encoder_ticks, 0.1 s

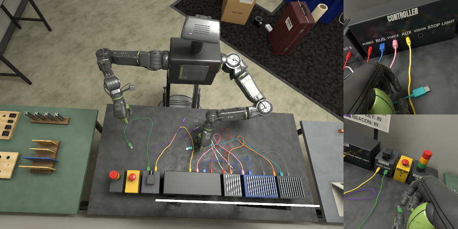R joints -47 74 67 129 91 -69 38, 361 -349 230, 4 38 -92, 100 -7 1, 4, tips 17 33 106, 18 61 108, 6 44 74, -10 40 66, -21 39 59. L joints 74 38 -98 121 28 -70 114, 454 47 46, 7 -37 -93, -98 -19 0, 5, tips 18 -32 106, 18 -61 108, 6 -43 74, -10 -40 66, -21 -39 59. Torso joints 409. Base. Camera 778 -172 1258, -40 5 -92, -1 100 6
1517,2893,2814,3516,3084,1263,2476,4,17,33,106,18,61,108,6,44,74,-10,40,66,-21,39,59,2891,2484,931,3423,2362,1254,3349,5,18,-32,106,18,-61,108,6,-43,74,-10,-40,66,-21,-39,59,409,0,0,2048

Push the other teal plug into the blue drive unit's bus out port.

1517,2894,2814,3516,3084,1262,2476,4,17,33,106,18,61,108,6,44,74,-10,40,65,-21,39,59,2862,2477,922,3402,2329,1280,3355,5,18,-32,106,18,-61,107,6,-44,75,-10,-40,66,-21,-39,60,408,0,0,2048
